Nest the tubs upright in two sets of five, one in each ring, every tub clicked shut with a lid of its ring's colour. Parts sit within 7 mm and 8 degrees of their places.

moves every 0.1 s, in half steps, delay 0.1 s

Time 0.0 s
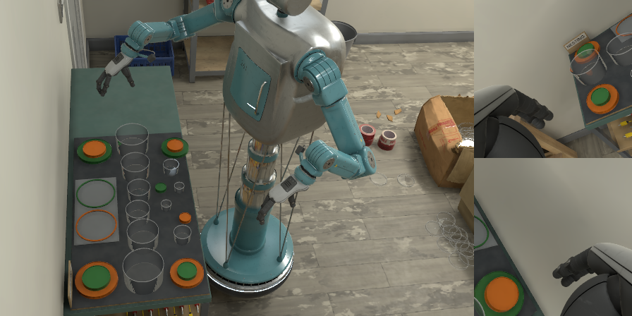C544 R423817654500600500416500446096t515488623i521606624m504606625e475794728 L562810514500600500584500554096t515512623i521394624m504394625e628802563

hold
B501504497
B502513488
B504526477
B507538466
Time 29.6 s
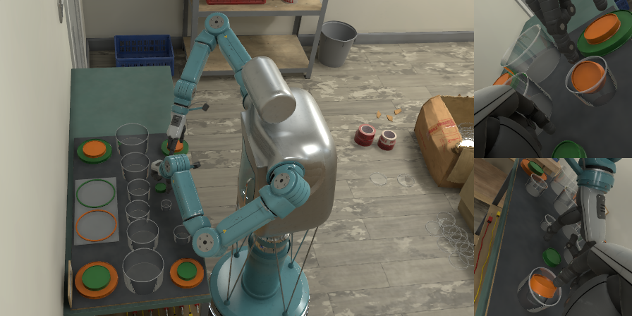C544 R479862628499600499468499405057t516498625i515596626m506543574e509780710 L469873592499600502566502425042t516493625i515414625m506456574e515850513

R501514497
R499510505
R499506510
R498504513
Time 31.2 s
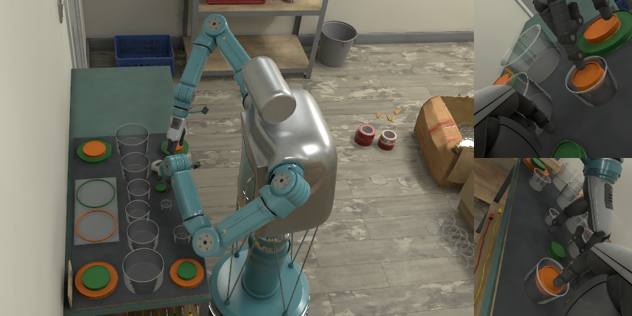C544 R479867630499600499468499405057t516498625i515596626m506543574e508782710 L469873592499600502566502425042t516493625i515414625m506456574e515850513

R498510497
R501506497
R502502496
Ri501500500
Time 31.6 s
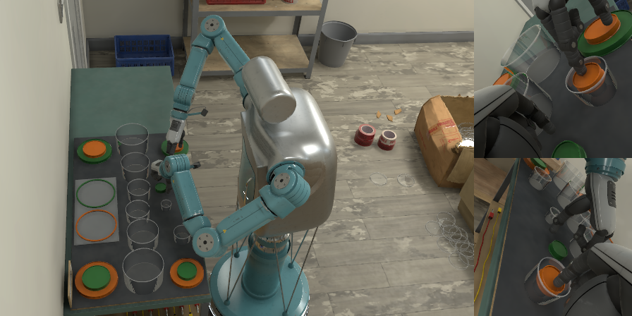C544 R479868629499600498468498405057t516498625i514596626m506543574e507782710 L469873592499600502566502425042t516493625i515414625m506456574e515850513

R503500498
R502488499
R501476502
R497474515
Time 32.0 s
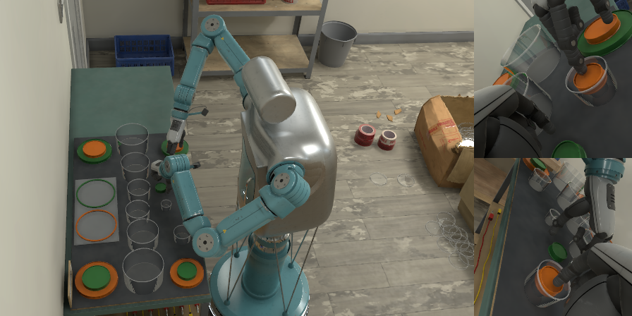C544 R479866629499600498468498405057t516498625i515596626m506543574e508781710 L469873592499600502566502425042t516493625i515414625m506456574e515850513

R496484533
R491506561
R490528579e577580557
R493532568
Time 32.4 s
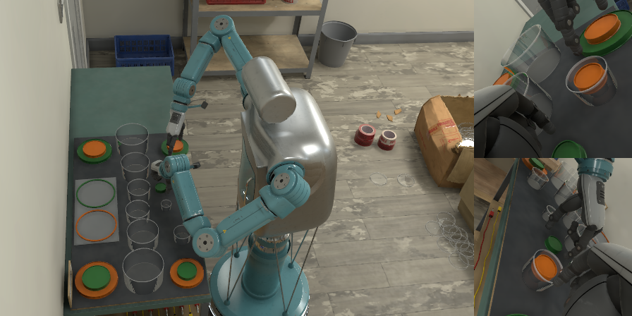C544 R477867640499600498468498405057t516498625i516596626m506543574e520790719 L469873592499600502566502425042t516493625i515414625m506456574e515850513

R495524544
R498512524502500499500
hold
hold
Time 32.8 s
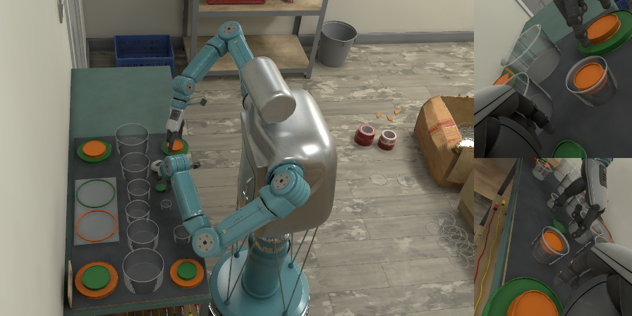C544 R477870646500600498468498405057t516498625i516596626m506543574e525794721 L469873592499600502566502425042t516493625i515414625m506456574e515850513

hold
hold
R498516501t500504500i500496500 L499514498t500497500i500505500
R497528499t500510500i500490500 L496528498t500491500i500510500
R497524499t500511500i500489500 L496524498t500490500i500512500
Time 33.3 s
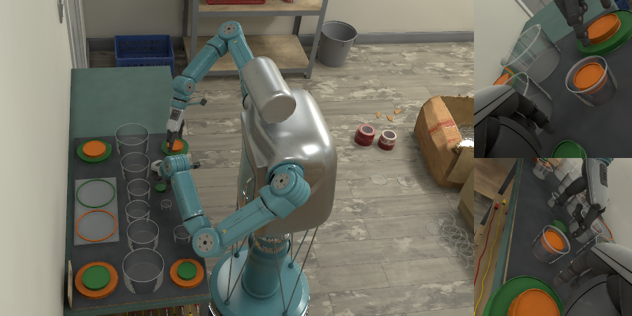C544 R477872647500600498468498405053t516500625i516593626m506543574e525798721 L469875592499600502566502425039t516491625i515417625m506456574e516851512

R498510501t499510500i499489500 L498510501t500491500i500512500
Rt499511500i499496500 L498504501t500491500i500505500
Ri500496500 L498504501t500491500i500505500
Rt500504500i501495500 L498506501501500502500t500489499i500504500
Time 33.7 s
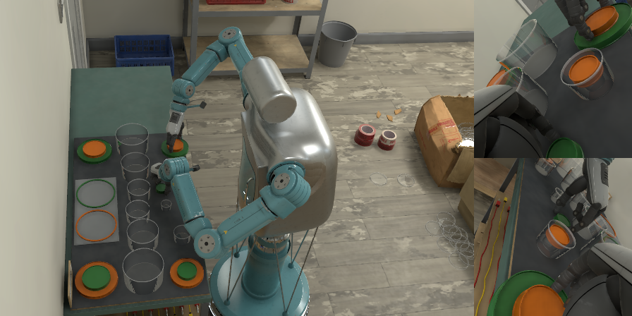C544 R477873647500600499468499405042t515506625i515583626m506543574e525800722 L469876592499600501566501425028t515485625i516429626m506456574e516851512

R497502499t501514499i502484498m500500497 L499504498t500495499i500506499
R499492498t501524498i502475496 L503496489t501485497i502514496m500500498
R499476494t501527497i502475495m500500497 L507482475t501476494i503523492m500500497
R498456476t501529496i502473495m500500497e487466494 L515460450t501473493i503525491m500500497
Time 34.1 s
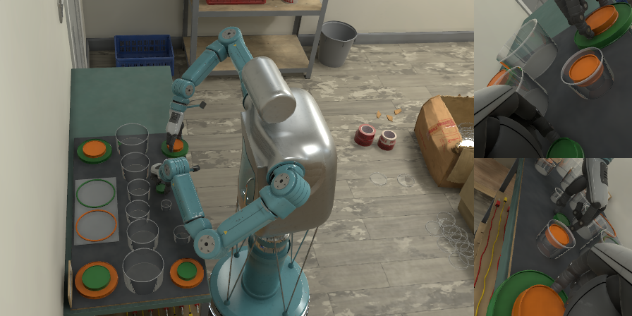C544 R477872647500600499468499405040t515507625i515580625m506544572e525797721 L469875591499600501566502425024t515483625i516431625m506456573e517851510

R497444455m500500497e469452483 L522448430t502472493i503525491m500500497
R498456432501500502500m500500497 L523458424m500500497
R496476412m500500497 L522474427m500500497
R497492403 L519486441m500500497
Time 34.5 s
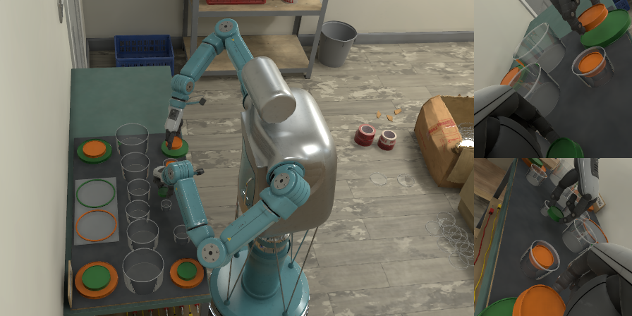C544 R476863636499600500468499405039t515508625i514581625m506544568e512781713 L473867577498600502566503425023t515482624i516432625m506456569e521849498

R499498402497500499500m500500497 L514494460
R501500421 L507500480t503473493m500500497
R500500447m500500497
R497498474 L500500500m500500497
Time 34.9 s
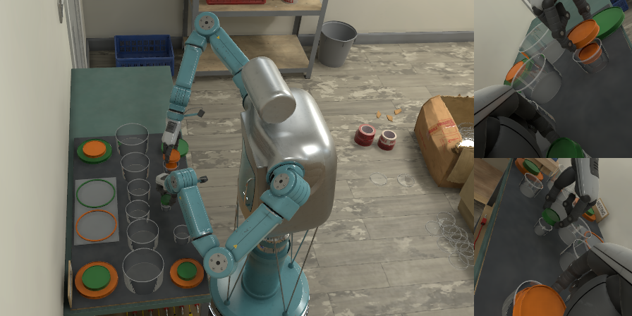C544 R476863618500600499468499405039t515509625i514581625m506544565e498775698 L476865569498600502566503425023t515482624i516432625m506456566e524848493

hold
Ri503472494m500501499
Lm500499499
hold
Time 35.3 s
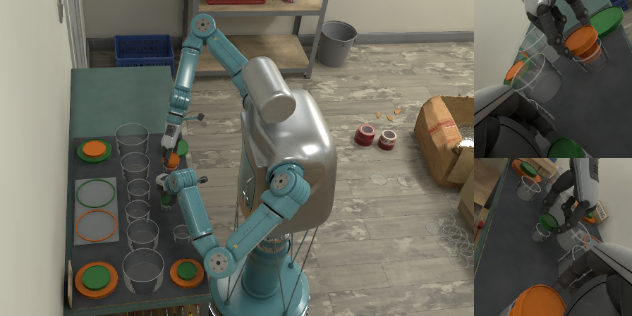C544 R475862616499600499468498405039t515508625i514581625m506544563e497775698 L476865569499600502566502425023t515482624i516432625m506456563e524848493

hold
R502506499501500497500 L498506501497500499500
R502510499500500496500 L496510505
R502514499 L496514505
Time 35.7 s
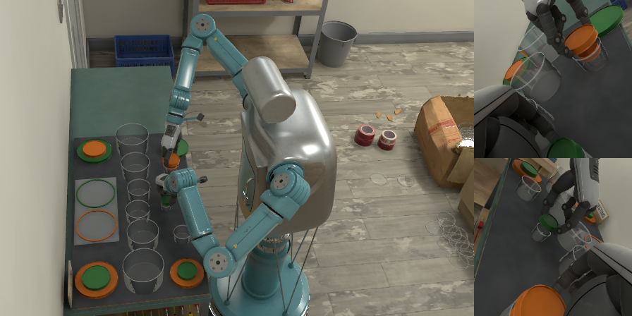C544 R475863615501600499468499405039t515508625i514581625m506545563e496775697 L475866570499600501566501425024t515482624i516432625m506455563e524848494

R500514500 L498514501
R500514500 L500512500
R500512500 L500512500
R500514500 L500514500
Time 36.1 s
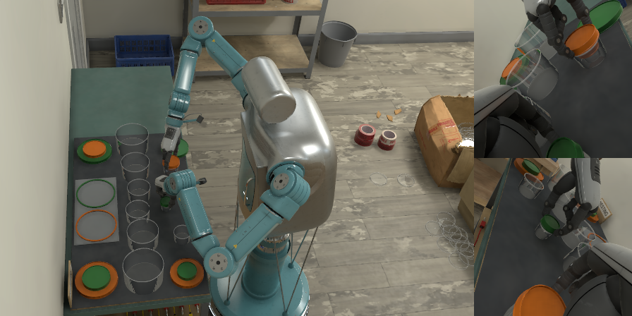C544 R476866615501600498468499405039t515508625i514581625m506545563e495778697 L475869570499600501566501425024t515482624i516432625m506455563e524849494

R500516500 L502516499
R500516500 L500516500
R500514500 L500514500
L500510500
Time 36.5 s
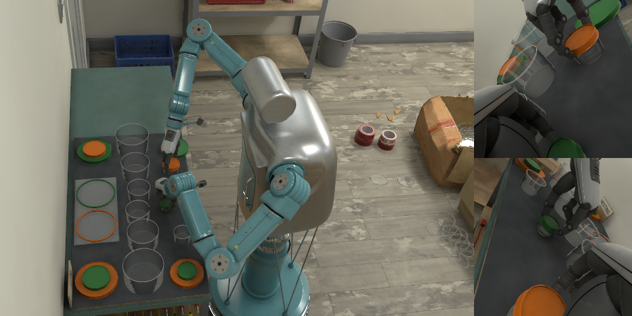C544 R476869615501600498468499405040t515508624i514580625m506545563e494780698 L475872570499600501566502425024t515482624i516432625m506455563e526850494

hold
hold
R497500499 L506498487
R494490494502502499500 L515484473
R485470481500506500500 L524458449
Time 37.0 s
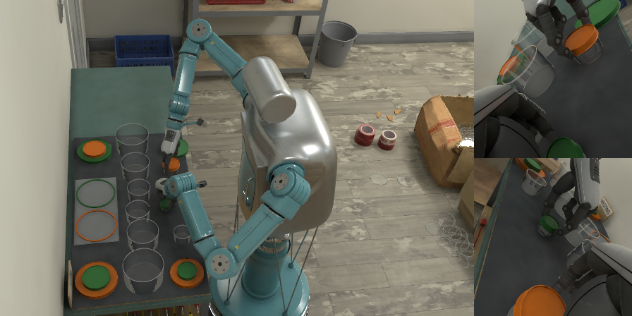C544 R475868615501600499467499405040t515508624i514580625m506545563e494779697 L476871568499600500566501425024t515482624i516432625m506455563e527850491

R476448466500510500500 L536440431
R466438448500514500500 L544448417
R456438435500518500500e480472454 L546464411
R450444430500520500500e474488451 L544482412
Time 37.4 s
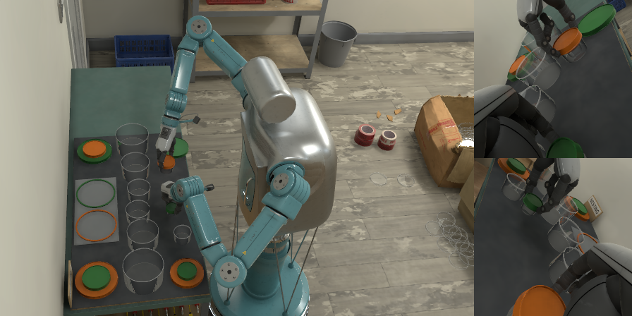C544 R469858607501600499460499408040t515508624i514580625m506545563e491772688 L483861553498600501566502425024t515482624i516432625m506455563e536843477

R450454430500520500500t500528496i504473495e470498448 L542494420502500499500
R449470428498520501500e466506441 L532500440
R450488430498520501500e463518440 L519502461
R451506436498518501500e458548448 L508500482
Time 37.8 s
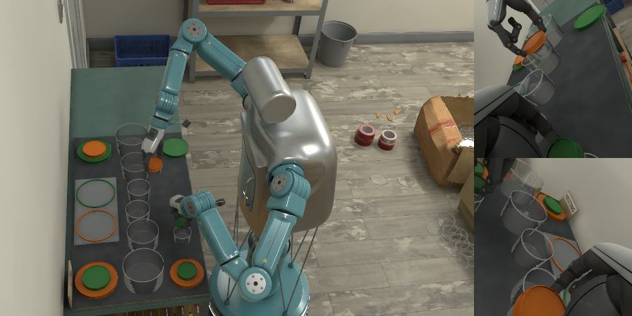C544 R459850592501600499447500415040t514508624i515581625m506545563e484773676 L491859539498600502566502425024t515482624i516432625m506455563e550837467

R458518443498516501500e454586469
R472518463498510501500e468588488
R484512484499506503500e483560494
R493504495e494526497
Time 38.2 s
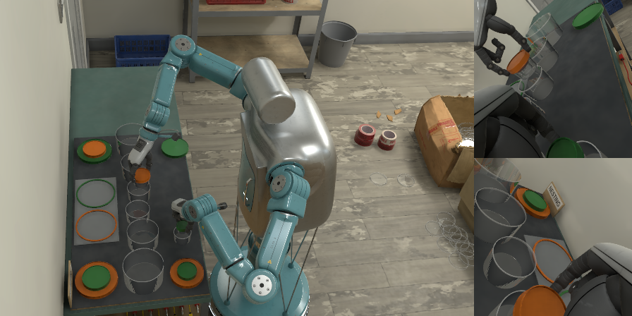C544 R451852582502600498439500421040t513508624i515581625m506545563e477787672 L491859537499600502566502425024t515482624i516432625m506455563e551836467

Rt503528496e498510501
R500502500500500500500
hold
hold
